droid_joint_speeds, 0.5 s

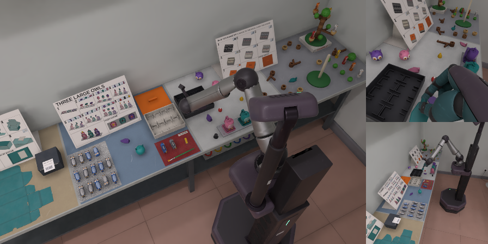R joints -7 43 31 97 104 -69 -5, 587 127 186, 50 5 -86, 5 -100 -3, 0, tips 15 40 124, 16 55 125, 7 45 63, -10 43 56, -22 42 50. Torso joints 680. Base. Camera -399 591 1526, 54 -21 -81, -42 -91 -5

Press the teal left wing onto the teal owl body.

[-0.15, 0.47, -0.18, 0.00, -0.20, 0.10, 0.58, 1.00, 0.000, 0.000, 0.000, 0.000, 0.000, 0.000, 0.000, 0.000, 0.000, 0.000, 0.000, 0.000, 0.000, 0.000, 0.000, 0.000, 0.000, 0.000, 0.000]
